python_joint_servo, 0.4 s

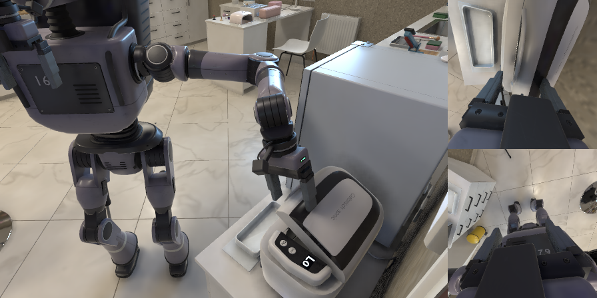R joints 114 2 -64 93 -62 113 -77, 279 14 463, 0 0 -100, 0 -100 0, 94. L joints 47 85 -42 93 -109 83 -38, 425 587 235, 24 26 -94, 66 66 35, 80. Torso joints 381. Camera 838 449 690, -80 -2 -60, -1 100 -3
right.servo_j([1.992, 0.036, -1.112, 1.624, -1.083, 1.977, -1.352])
right.gripper.move(0.094)
left.servo_j([0.817, 1.489, -0.729, 1.630, -1.910, 1.446, -0.667])
left.gripper.move(0.080)
torso.move(0.381)

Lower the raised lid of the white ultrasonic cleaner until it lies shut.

left.servo_j([0.725, 1.542, -0.789, 1.710, -1.879, 1.330, -0.584])
left.gripper.move(0.079)
